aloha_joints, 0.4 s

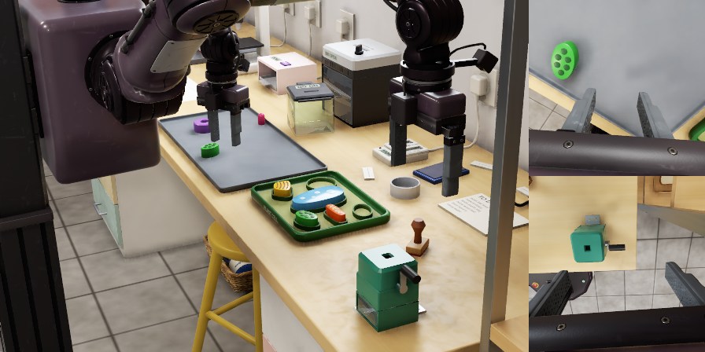R joints 2 126 -1 101 -84 36 102, 380 -482 264, 0 0 -100, 0 -100 0, 110. L joints 121 61 -130 124 -71 6 -2, 386 264 70, 0 -1 -100, 49 -87 0, 48. Torso joints 650. Base. Camera -243 -1351 713, 37 84 -39, 91 -42 -4
[2.110, 1.062, -2.269, 2.163, -1.246, 0.097, -0.032, 0.43, 0.040, 2.199, -0.009, 1.770, -1.465, 0.623, 1.789, 1.00, 0.650, 0.000, 0.000, 0.000]

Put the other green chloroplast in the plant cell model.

[2.152, 1.285, -2.343, 2.104, -1.312, 0.036, -0.494, 0.43, 0.037, 2.201, -0.007, 1.768, -1.464, 0.623, 1.789, 1.00, 0.650, 0.000, 0.000, 0.000]
